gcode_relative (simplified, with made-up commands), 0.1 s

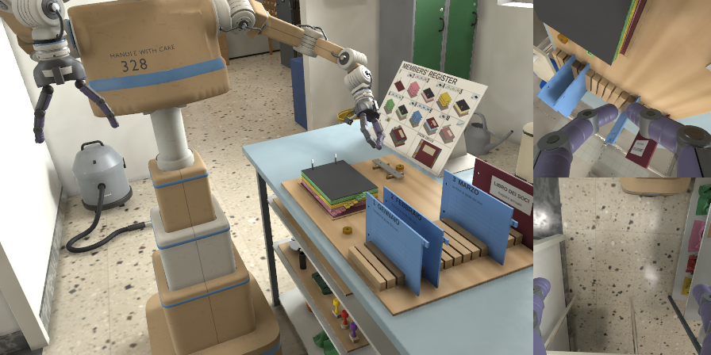R 470 -216 394, 0 0 -100, 0 100 0, 126, tips 0 -74 146, 0 74 147. L 386 551 144, 76 -19 -63, -22 82 -52, 6, tips 0 12 146, 0 -11 147. Base. Camera 1414 -108 679, -85 26 -46, 34 94 -10

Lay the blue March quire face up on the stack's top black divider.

T2 G91 G1 X12.5 Y8.2 Z-10.6 A5.4 B-0.5 C-2.7 S6.5
